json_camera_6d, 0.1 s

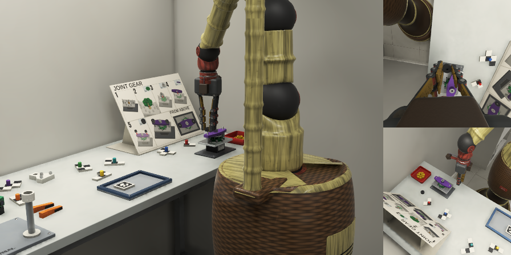R 62 -8 1893, 1 97 25, -90 -10 42, 23. Camera 599, -1 -97 -25
{"arm": {"position": [0.062, -0.008, 1.893], "rotation": [-0.435, 0.225, -0.872, -0.901, -0.099, 0.423], "gripper": 0.023}}

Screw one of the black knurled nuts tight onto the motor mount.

{"arm": {"position": [0.061, -0.018, 1.932], "rotation": [-0.051, 0.250, -0.967, -0.999, -0.006, 0.051], "gripper": 0.013}}
